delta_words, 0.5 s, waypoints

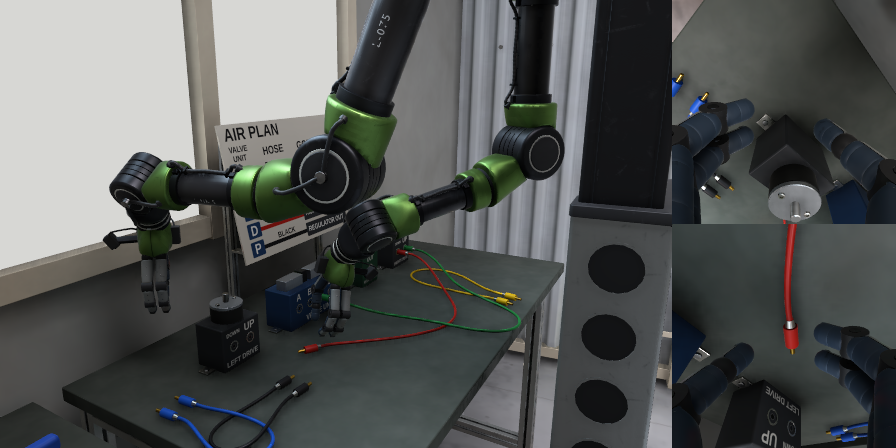R -36 455 992, -28 96 -2, 42 10 -90, 45, tips 0 -32 146, 12 31 147, -12 31 147. L -323 371 922, -1 100 1, -15 -1 99, 45, tips 0 32 146, 12 -30 147, -12 -30 147. Base. Camera 516, 0 25 97, 100 2 0

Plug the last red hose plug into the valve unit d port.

R left 4 down 1 near 8 ccw 1 close 1t500500500i500500500m500500500 L right 0 tipaway 0 open 1t500500500i500500500m500500500 B500500500
